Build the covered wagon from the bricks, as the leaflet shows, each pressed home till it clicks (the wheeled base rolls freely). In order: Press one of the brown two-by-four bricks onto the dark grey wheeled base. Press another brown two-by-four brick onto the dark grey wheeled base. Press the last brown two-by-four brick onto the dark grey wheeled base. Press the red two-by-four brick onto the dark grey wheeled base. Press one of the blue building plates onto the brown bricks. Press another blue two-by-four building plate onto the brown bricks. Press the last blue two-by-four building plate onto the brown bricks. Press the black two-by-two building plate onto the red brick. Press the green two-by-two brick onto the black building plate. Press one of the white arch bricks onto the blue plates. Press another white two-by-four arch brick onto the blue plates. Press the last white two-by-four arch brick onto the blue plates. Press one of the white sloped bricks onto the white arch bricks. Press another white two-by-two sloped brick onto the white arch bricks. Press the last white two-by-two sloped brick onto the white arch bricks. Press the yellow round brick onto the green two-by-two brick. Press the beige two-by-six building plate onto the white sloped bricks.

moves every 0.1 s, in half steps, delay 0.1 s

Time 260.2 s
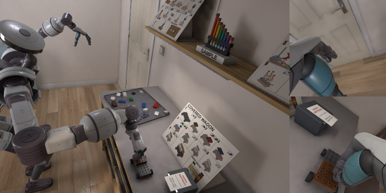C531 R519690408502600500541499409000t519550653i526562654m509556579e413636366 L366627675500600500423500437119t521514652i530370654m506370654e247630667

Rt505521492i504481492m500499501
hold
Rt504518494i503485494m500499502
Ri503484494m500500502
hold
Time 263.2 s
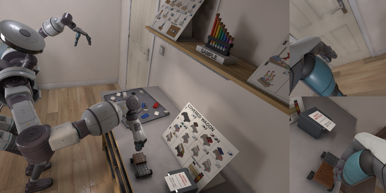C531 R518679416500600500541500409000t517553653i525565655m509554584e417635369 L366626675500600500423500437119t521514652i530370654m506370654e247630667

R485502599t505505498i501496498m500500504
R483502600t504500500i500501500m500500508
R482504596t504498500i499506501m500499508
R478502597t503501500i498507502e546494549
R475500599t503498500i499507501e544478550
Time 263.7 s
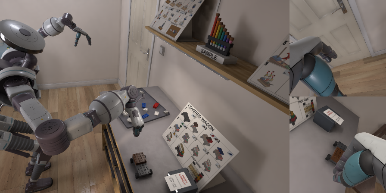C531 R514679442501600500541500409000t519548653i526563655m509554591e428634380 L366627675500600500423500437119t521514652i530370654m506370654e247629667

R472500598t502495500i499507500e540464551 Le503504501
R467500595t501491500i498513501e538458552
R464502594t500489500i498513499e537458555 Le497498499
R462504593t500489500i498513499e534462558
R460504594t500489500i499510499e535464560 Le499502498
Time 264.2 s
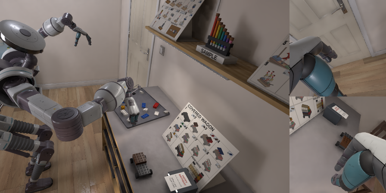C531 R504679471501600500541500409008t521538653i523579656m509554592e441624397 L366626675500600500423500437119t521514652i530370654m506370654e247630667

R459504592t500489500i499511500e534468564
R458504590t500489500i499511500e532470565 Le500500500
R456504589t500488500i499511500e529466568
R455506587t500488500i499511500e524452572
R458504588t500488500i499511500e520438578
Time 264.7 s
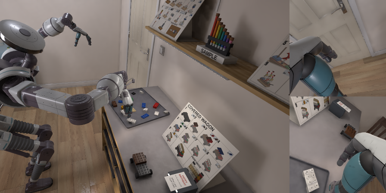C531 R494681493500600500541500409032t521523653i522594655m509554592e447617411 L366627674500600500423500437119t521514652i530370654m506370654e247630667

R455506585t500491500e520454578
R453504586e519468580
R451506586e515460586
R451508588e514466589
R452504590e513480587
